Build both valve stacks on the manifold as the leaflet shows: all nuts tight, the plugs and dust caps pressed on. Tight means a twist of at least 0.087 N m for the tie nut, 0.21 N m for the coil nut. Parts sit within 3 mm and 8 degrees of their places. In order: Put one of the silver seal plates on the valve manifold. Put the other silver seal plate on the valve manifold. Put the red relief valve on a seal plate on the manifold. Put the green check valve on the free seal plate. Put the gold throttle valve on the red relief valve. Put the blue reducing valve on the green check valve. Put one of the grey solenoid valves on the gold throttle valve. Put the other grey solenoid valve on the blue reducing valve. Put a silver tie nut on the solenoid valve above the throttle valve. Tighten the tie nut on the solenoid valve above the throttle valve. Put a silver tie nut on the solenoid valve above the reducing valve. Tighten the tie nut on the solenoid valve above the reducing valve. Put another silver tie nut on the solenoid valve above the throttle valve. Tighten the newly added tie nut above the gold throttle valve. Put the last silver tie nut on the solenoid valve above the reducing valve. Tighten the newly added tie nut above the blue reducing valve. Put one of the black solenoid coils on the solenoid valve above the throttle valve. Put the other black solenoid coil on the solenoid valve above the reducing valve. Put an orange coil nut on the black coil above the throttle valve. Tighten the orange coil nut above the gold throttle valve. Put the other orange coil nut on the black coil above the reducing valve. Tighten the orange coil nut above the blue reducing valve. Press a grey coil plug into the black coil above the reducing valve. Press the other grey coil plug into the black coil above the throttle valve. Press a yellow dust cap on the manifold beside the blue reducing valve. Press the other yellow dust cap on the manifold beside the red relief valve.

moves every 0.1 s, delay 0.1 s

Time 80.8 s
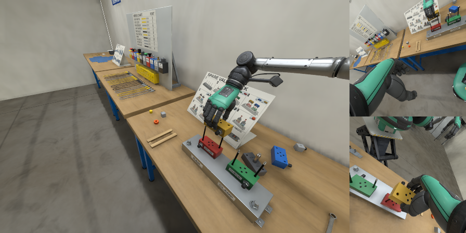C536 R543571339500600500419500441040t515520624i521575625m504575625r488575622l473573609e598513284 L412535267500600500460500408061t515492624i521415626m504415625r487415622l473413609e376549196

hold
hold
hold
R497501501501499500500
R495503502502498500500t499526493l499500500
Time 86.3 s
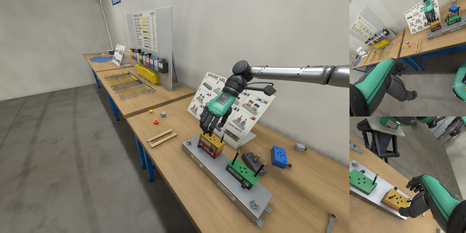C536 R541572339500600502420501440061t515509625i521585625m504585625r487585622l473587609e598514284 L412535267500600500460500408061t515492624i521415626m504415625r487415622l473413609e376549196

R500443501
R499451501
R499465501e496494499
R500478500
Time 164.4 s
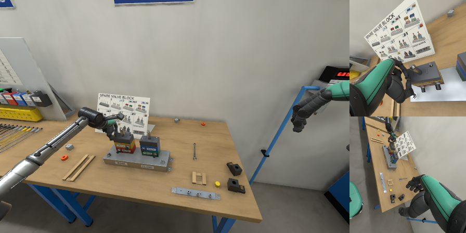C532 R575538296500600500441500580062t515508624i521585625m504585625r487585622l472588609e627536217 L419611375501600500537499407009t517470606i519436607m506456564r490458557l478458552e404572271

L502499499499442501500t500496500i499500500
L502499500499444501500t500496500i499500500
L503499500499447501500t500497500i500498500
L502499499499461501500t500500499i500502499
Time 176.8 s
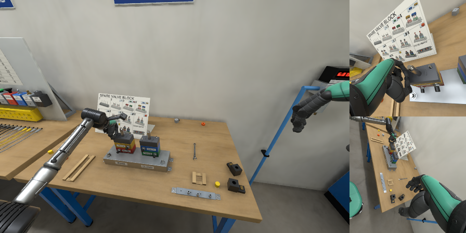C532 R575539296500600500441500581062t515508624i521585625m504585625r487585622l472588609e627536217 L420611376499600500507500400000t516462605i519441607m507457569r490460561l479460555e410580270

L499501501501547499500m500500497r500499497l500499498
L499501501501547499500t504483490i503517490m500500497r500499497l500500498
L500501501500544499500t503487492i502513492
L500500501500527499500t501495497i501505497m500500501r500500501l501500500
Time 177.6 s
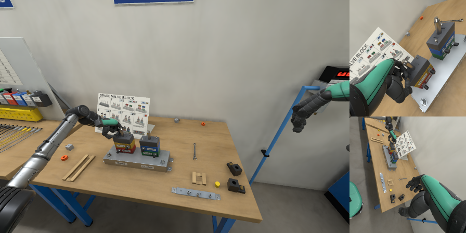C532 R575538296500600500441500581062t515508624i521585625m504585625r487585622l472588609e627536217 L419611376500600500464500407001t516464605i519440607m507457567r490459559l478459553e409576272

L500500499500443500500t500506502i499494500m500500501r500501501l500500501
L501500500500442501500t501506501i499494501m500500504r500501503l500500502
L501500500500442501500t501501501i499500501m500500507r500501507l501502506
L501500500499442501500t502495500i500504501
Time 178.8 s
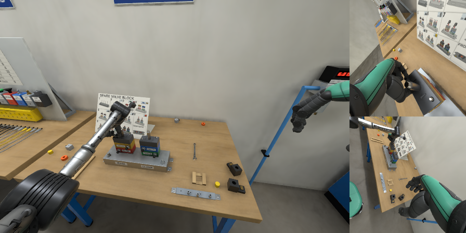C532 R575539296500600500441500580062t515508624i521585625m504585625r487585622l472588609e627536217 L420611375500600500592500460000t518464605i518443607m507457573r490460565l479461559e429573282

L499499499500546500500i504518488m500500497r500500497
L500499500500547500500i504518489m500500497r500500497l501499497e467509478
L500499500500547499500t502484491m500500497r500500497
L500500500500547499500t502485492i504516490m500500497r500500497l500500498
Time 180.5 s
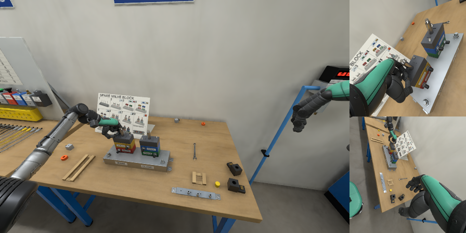C532 R575538296500600500441500581062t515508624i521585625m504585625r487585622l472588609e627536217 L419611376500600501435500424000t517464606i518443608m507455563r490457556l478458551e411569277

L500498499499495499500t500499500i500501500
L500497498499486499500t500501500i500499500
L499498498499468500500t500502500i500498500
L499499498499452501500t500503500i500498499
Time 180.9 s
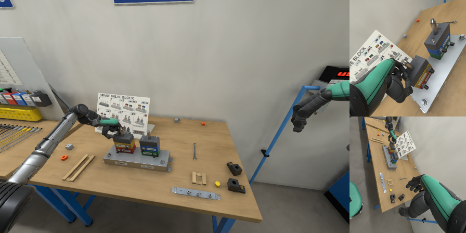C532 R575538296500600500441500580062t515508624i521585625m504585625r487585622l472588609e627536217 L419611376501600499455500411002t517465606i518441609m507455563r490457556l478458551e409573273

L499500498499445500500t500503500i500498499
L500500499500443500500t500506501i499493499m500501503r500501502l500501502
L500500500500442500500i499493499m500501507r500501504l500501503
L501500500500442501500t500496501i500499500m499501511r500502510l501503509
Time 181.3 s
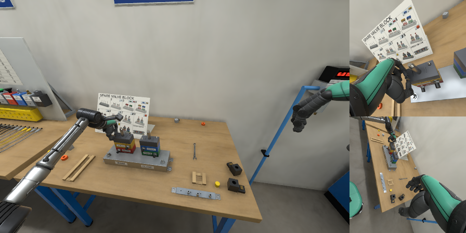C532 R575538296500600500441500581062t515508624i521585625m504585625r487585622l472588609e627536217 L419611375501600500532500405010t517470606i517434608m507456566r490458558l478459552e411579270

L502500500500442501500t500495500i500499500r500502508l501502507
L502499499499443501500
L502500499499446501500t500498500
L502499499499456501500t500501500i500501500
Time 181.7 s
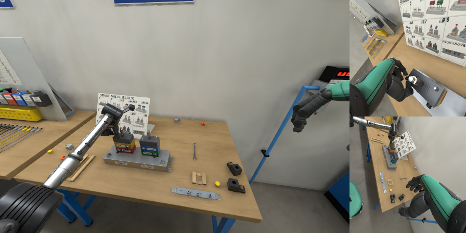C532 R575538296500600500441500581062t515508624i521585625m504585625r487585622l472588609e627536217 L419610375501600502591500458006t517466607i518434608m506457574r490460566l479461559e426575280

Lt501498497i501506497m500500499r500500499l500500499
L501500499499502500500t502491493i502513494m501500497r500500497l500500497
L499501499499525500500t503483489i504518490l501500497e477514486
L498500500499539500500t502484492i503515493m500500497r500500497
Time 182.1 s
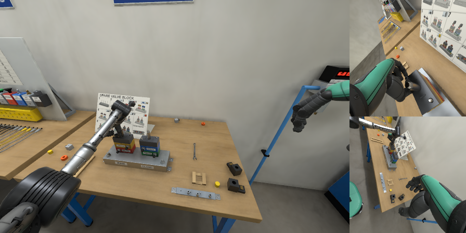C532 R575538296500600500441500580062t515508624i521585625m504585625r487585622l472588609e626536217 L420610375500600501593500462000t518463604i519441605m507457572r490460563l479461557e427574281

L498500500500546500500t502484492m500500497r500500497l501499498
L498501500500547499500t502484491i503514493m500500497l501499498
L498501501500547499500t502484489i503515491m500500497r500500497l500500498
L499502501500547500500m500500497r500500497l500500498
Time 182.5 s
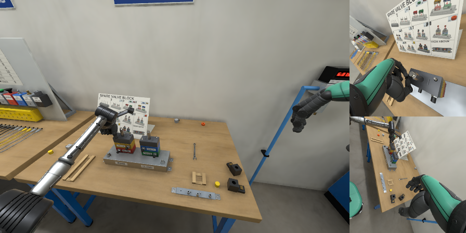C532 R575539296500600500441500580062t515508624i521585625m504585625r487585622l472588609e627536217 L419610375500600500550500414000t518462605i518441606m507457568r490460560l479460555e414580273

L499502501501547500500
L500501501500547499500m500500497r500499498l500499498
L501501501500547499500
L501501501500547499500
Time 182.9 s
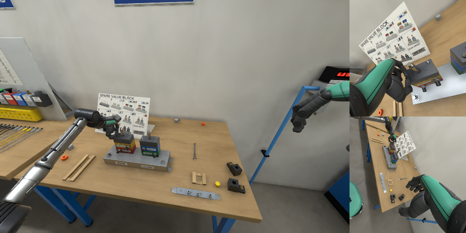C532 R575538296500600500441500581062t515508624i521585625m504585625r487585622l472588609e627536217 L419610376500600499486499401000t518462605i520441606m506457565r490459558l479460552e408577270

L502501501501547499500m500499498r500499499l500499499
L502500501501540499500t501489494i501511495m500499499
L502500500t500497499i500503499m500500501l500501500
L502500499500497500500t500501500i500499500m500501501r500501501l500501501
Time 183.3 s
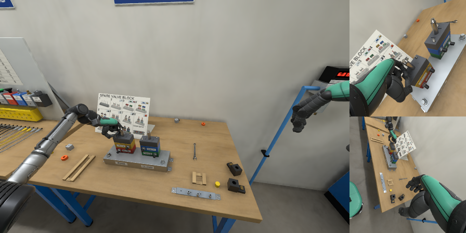C532 R575538296500600500441500581062t515508624i521585625m504585625r487585622l472588609e627536217 L419610376500600500439500421000t517462605i519441606m506456564r490459557l478459551e411570277

L501501499499472500500t500502500
L500501499499454500500i500497500
L500500498500445500500t501503501i500497500
L501500499500444500500t500507500i499495500m500500503r500500502l501500502
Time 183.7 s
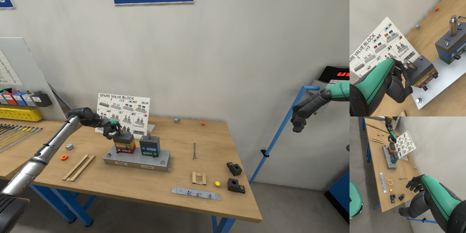C532 R575538296500600500441500580062t515508624i521585625m504585625r487585622l472588609e627536217 L419611375501600499488499401002t517464605i519438606m506457564r491460558l478460552e407577270

L500499500500443501500t500507501i499495501m500500506r500501503l500500503
L501499500500442501500t500497501i499501502m500500510r499500508l501501507
L501498500500442501500t500496501
L501498500500442501500i500504500
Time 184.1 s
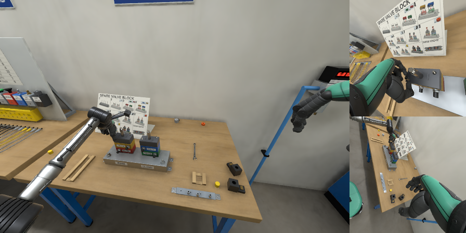C532 R575538296500600500441500581062t515508624i521585625m504585625r487585622l472588609e627536217 L419611375502600500564499423004t517466607i518436608m507457573r490460565l479461559e416579274

L501498500500445502500t500498500i500505500l500500501
L502498500500451502500i500505500
Lt500503500i500505500
L500499499500496501500t500501499i500501499m500499499r500500499e501496503
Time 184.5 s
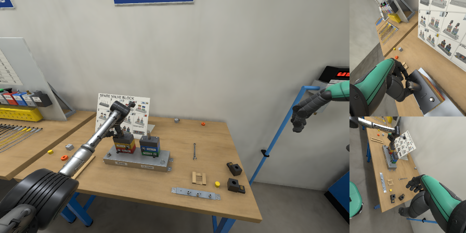C532 R575539296500600500441500581062t515508624i521585625m504585625r487585622l472588609e626536217 L420611375501600501597500475001t517465607i518441609m507457575r490460566l479461560e431571284

L498500499500520500500t501493495i502508494m500500498r500500498l500500498e479512488
L499499500500537500500t502484491i503514490m500500497r500500497l501500497
L499499500500545500500t503483490i504516489m500500497r500500497
L500498500501546500500m500500497r500500497l501499497
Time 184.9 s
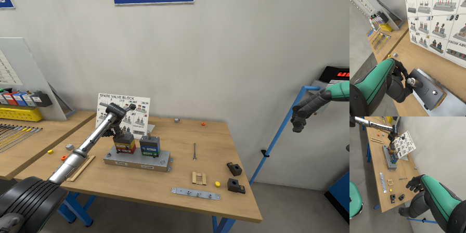C532 R575539296500600500441500580062t515508624i521585625m504585625r487585622l472588609e627536217 L420611375500600500578500437000t517463605i519442607m507457572r490460563l479461557e420578277

L500498500501546500500t503483490i503518489m500500497r500500497
L500499500501547499500m500500497r500500497l500500498
L500499500500547499500i504518489m500500497r500499497l500500498
L501499500500546499500t502485491i503516490m500500497l500500498
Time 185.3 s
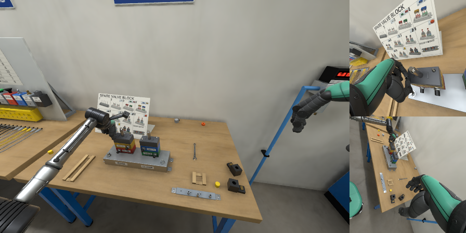C532 R575539296500600500441500581062t515508624i521585625m504585625r487585622l472588609e627536217 L419611375500600500522500402000t517463605i518442607m507457568r490460560l479460554e410579270

L501499500500546499500t502487492i503515491m500500497r500499497l500499498
L502499500501546499500t502488493m500500497l500499498
L502498500501547499500t502489493i502514492r500499498l500499498
L502498500501543499500t502492495i502510494
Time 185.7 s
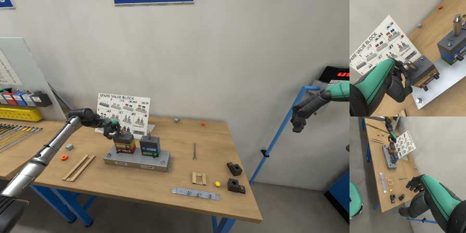C532 R575539296500600500441500581062t515508624i521585625m504585625r487585622l472588609e627536217 L419611376500600500457500410000t517462605i519442608m507457564r490459557l478459552e408573273

L502498499500525499500t500497498i500504498m500500501r500500501l500500501
L503498498500503499500t500501500i499500500
L502499497499476500500t500501500i499498500e495519486
L500499497499456500500t501502500i500497500
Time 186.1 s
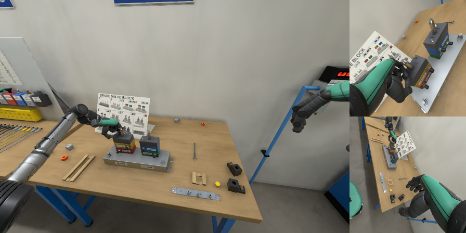C532 R575539296500600500441500581062t515508624i521585625m504585625r487585622l472588609e627536217 L419611376501600500443500418000t516464606i519442608m507457565r490459558l478459553e410570276

L499500498500445500500t501503501
L500500499500443500500t500506501i499495499m500500502r500500501l500501501
L500500500500442500500t500506500i499495499m500500505r500500502l500500502
L500500500499442501500t500499500i499499500m500500509r500501508l501502507
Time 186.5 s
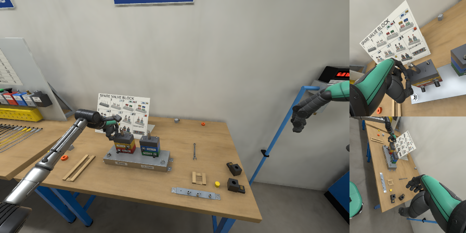C532 R575539296500600500441500581062t515508624i521585625m504585625r487585622l472588609e627536217 L419611375501600500526500403008t517469606i518436607m507457567r490459559l478459554e411580270

L501500500499442501500t500495500i499500500
L502500499499443501500t500496500i499500500l501501504
L502499499499445501500t500497500i500499500
L502499499499450501500
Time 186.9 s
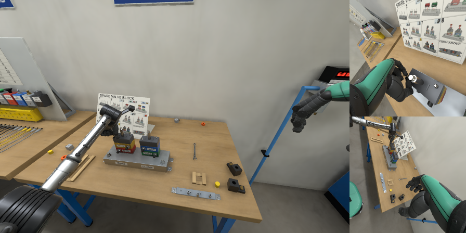C532 R575539296500600500441500581062t515508624i521585625m504585625r487585622l472588609e627536217 L419611375501600501588500452005t517465606i517435608m507457574r490460566l479461560e425577279

L501499499499470501500t500501500
L501500499499494501500t501499498i501505498m500500499r500500499l500500499
L499500500499519501500t502492495i502512495m500500497r500500497l500500498
L498500500499536500500t502484491i503517491l501500497
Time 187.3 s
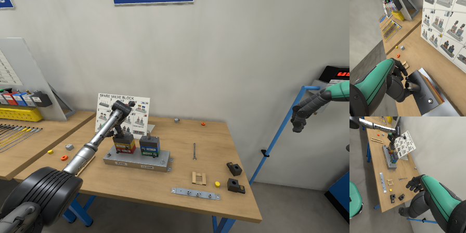C532 R575539296500600500441500580062t515508624i521585625m504585625r487585622l472588609e626536217 L420611375500600501594500466000t518464605i518440606m507457573r490460565l479461559e429574282

L498500499500545500500t499504502i499498502m499500501r500500501l500500501
L498500500500547500500t500497499i500503500m499500501r500500501l500500501
L499500500500547500500t502489494i502510495m500500498r500499498l500499499e467508479
L499500501500547499500t502483489i503516490r500500497
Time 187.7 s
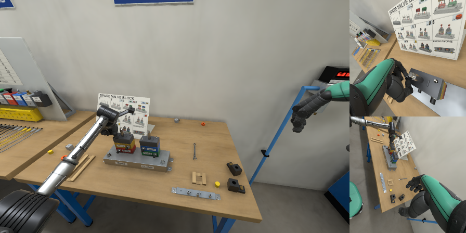C532 R575538296500600500441500581062t515508624i521585625m504585625r487585622l472588609e627536217 L419611375500600500555500416000t518463605i518441606m506457572r490460564l479461558e416581273

L500500501500547499500t502484490m500500497r500500497l501499497
L500499501501547499500t502483489i503517490m500500497r500500497l501499498
L501499500501547499500m500500497l500500498
L501499500501547499500m500500497r500500497l500500498
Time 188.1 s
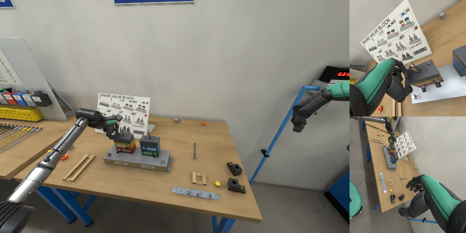C532 R575538296500600500441500581062t515508624i521585625m504585625r487585622l472588609e627536217 L419611376500600500491500400000t517462605i519441607m506457568r490459560l479459555e409578270

L502499500500547499500t503483489m500500497l500500498
L502499500500545499500t503484490i503517490m500500497r500499497l500499498
L502499500501531499500
Lt503485491i503515491m500499498l500499498
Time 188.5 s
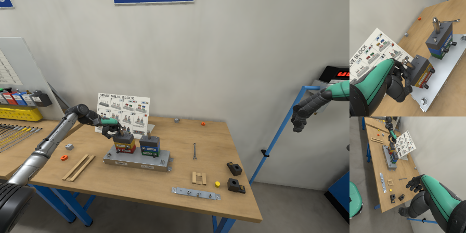C532 R575538296500600500441500581062t515508624i521585625m504585625r487585622l472588609e627536217 L419611376500600500438500421000t517462605i519441607m506457565r490459557l478459552e411570277

Lt503486491r499499499
Lt503487492i503514492
Lt502490494i502511494m500499499
L502499499499498500500t501496498i501504498m500500499r501500500
L503500499499493500500t500501500i500499500m500501500
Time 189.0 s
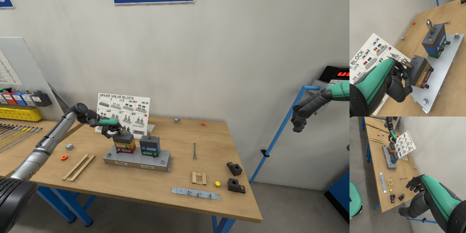C532 R575538296500600500441500581062t515508624i521585625m504585625r487585622l472588609e627536217 L419611376500600500437500423000t517462605i518441607m506455563r490458557l478458551e411569277

L502500499499476500500m500501501
L501500498499458501500t500502500i499498500
L501501498500447501500t500502500i499497500
L501500499500443500500t500506501i499494500m500500501r500501501l500501501
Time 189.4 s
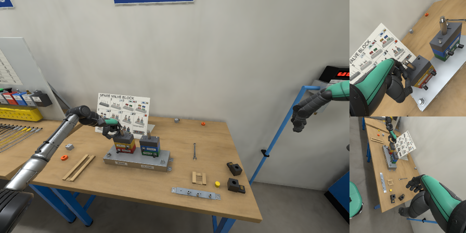C532 R575538296500600500441500580062t515508624i521585625m504585625r487585622l472588609e627536217 L419611376500600499473499404001t517464606i518440607m506456564r491458557l478458551e408577270

L501500500500443500500t500507500i499493500m500501505r499500503l501502503
L501500500500442500500t501501501i500501500m500500510r499501509l501502508
L501500499499442501500t501496500m500500509
L501499500499442501500t501496500
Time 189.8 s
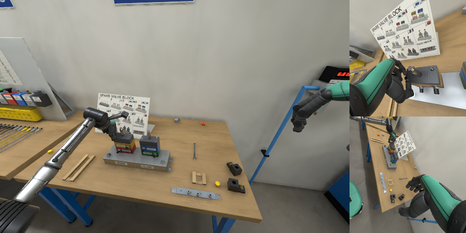C532 R575538296500600500441500581062t515508624i521585625m504585625r487585622l472588609e627536217 L420611375502600500552499415008t517469606i518435607m506457571r490459562l479461556e416580273

L501498500499445501500t500497500i500505501l500500502
L502499499499449501500
L502499499499468502500i501505500
L501499499499492502500t500498500
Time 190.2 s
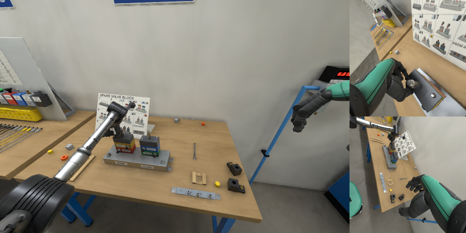C532 R575538296500600500441500581062t515508624i521585625m504585625r487585622l472588609e627536217 L420611375501600501596499473001t518465607i518440609m506457574r490459566l479461560e431572284

L500500499499517500500t500498500i500501499
L499500500500535499500t500500499i500503498
L499500500500544500500t501493495i502511494m500500498r500500498l500500498e464520475
L499500500500546500500t502486490i504517489m500500497r500500497
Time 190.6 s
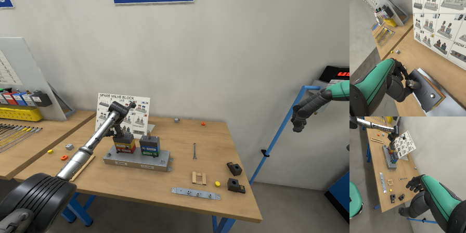C532 R575538296500600500441500580062t515508624i521585625m504585625r487585622l472588609e627536217 L420611375501600500584499446001t518464606i518441608m506457574r490459566l479461560e422578277

L500499500500547500500t502484490i504518489m500500497l501500497
L501499500501547499500t502485491m500500497r500500497
L501499500501547499500t502486492i504516490m500500497r500500497l501499497
L502499500500546499500t502487493i503516491m500500497
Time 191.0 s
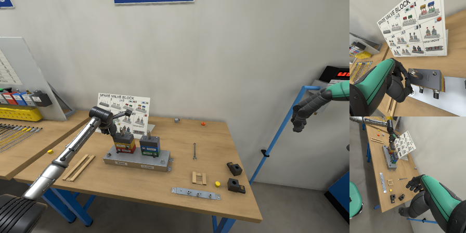C532 R575538296500600500441500581062t515508624i521585625m504585625r487585622l472588609e627536217 L419611375500600500533500405000t517463605i518442608m506456570r490460562l479461557e411580270

L502499500500546499500t502488493i503515491m500500497r500500497l500500498
L502499500501547499500t502490494i503514492m500500497l500500498
L503499500501547499500t501491495i502512493m500500497r500499497l500500498
L503499500500545499500t501492495i502511493m500500497l500499498
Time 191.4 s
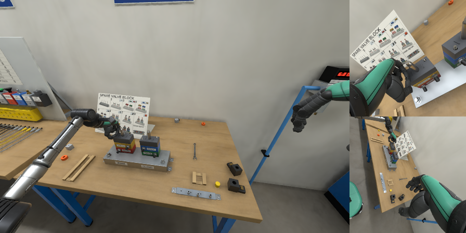C532 R575538296500600500441500581062t515508624i521585625m504585625r487585622l472588609e627536217 L419611376500600500467500405000t517463606i518442608m507456566r490460559l479460554e409574272

L503498500500532499500t501493496i502511494r500499498l500499498
Li502510494m500499498r500499498
L502498499500503500500l500499499
Li502509495m500499499r499499499
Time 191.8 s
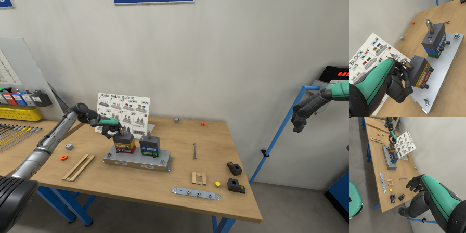C532 R575538296500600500441500581062t515508624i521585625m504585625r487585622l472588609e627536217 L419611376500600500436500423000t517464606i519443608m507456563r490458556l478459551e412569277

Lt501494497i500508496
L502498498500498499500t501497499i500503499r500499500
L501498498500494499500t500501500i501500500r501500500l500501500
L500499497499478500500i500499500
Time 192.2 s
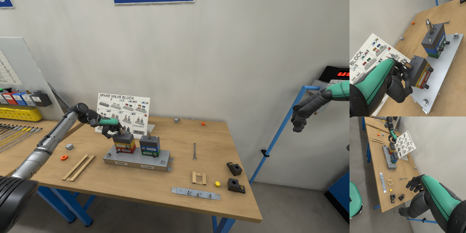C532 R575538296500600500441500581062t515508624i521585625m504585625r487585622l472588609e627536217 L420611376500600500437500422000t517464606i519443609m507455563r490458556l478458551e411570276

L500500497499459501500t500502500i500498499r500501500
L500500497499447500500t500503500i500498499
L500500498500444500500t500505500i500496499m500501501r500500501l501500501
L500500499500443500500t500506500i499493499m500501505r500501502l501501503
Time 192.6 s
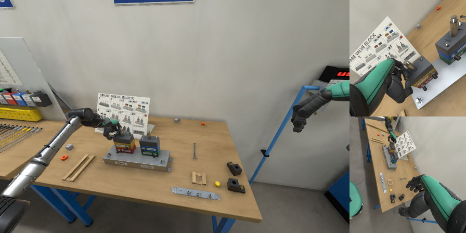C532 R575538296500600500441500580062t515508624i521585625m504585625r487585622l472588609e627536217 L419610375500600499491499400005t517467606i519439609m507455563r490458556l478459551e408579269

L501500500500442500500t501502501i499499499m500501511r500501510l501502507
L501500500500442500500t501496501i499500500l500501507
L501500500499442501500i499500500
L502499500498444501500t500495500l500500502
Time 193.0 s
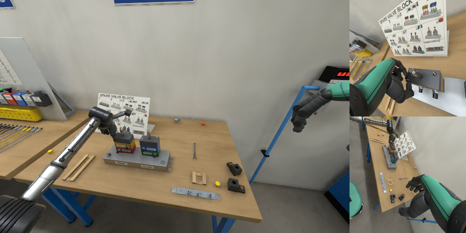C532 R575538296500600500441500581062t515508624i521585625m504585625r487585622l472588609e627536217 L419611375501600501567500425007t518468607i518436608m507457573r490460565l479461558e419579276

L503499500498448501500
L502499499499466501500
L502499499499490501500t500503499i500501499
L500500499499515500500t500498497i501507497m500500499r500500498l500500499e486508492
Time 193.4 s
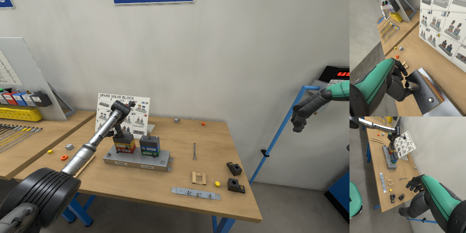C532 R575538296500600500441500581062t515508624i521585625m504585625r487585622l472588609e626536217 L420610375500600501597500476004t517465607i517435608m507456574r490459566l479461559e431572284

L498500499500533500500t500503500i500501500m499500500r500501500l501500500
L498500499500543500500t500497501i500504501m500500501
L499500500500547500500t500498501i500503501m500500501r500500501l500500501
L500500501500547499500
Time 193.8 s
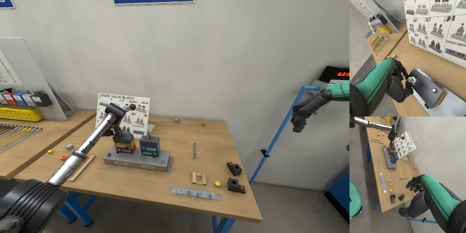C532 R575538296500600500441500580062t515508624i521585625m504585625r487585622l472588609e627536217 L420611375500600500575500434003t517465607i518438608m506457574r490460566l479461559e419579275

L500500501500547499500t500498500i500499500e471502482
L500499501500547499500t501498498i501505498m500500499r500500499l500500499
L500499500501547499500t501491493i502512493m500500497r500500497l501500497
L500499500501547499500t502484488i504519488
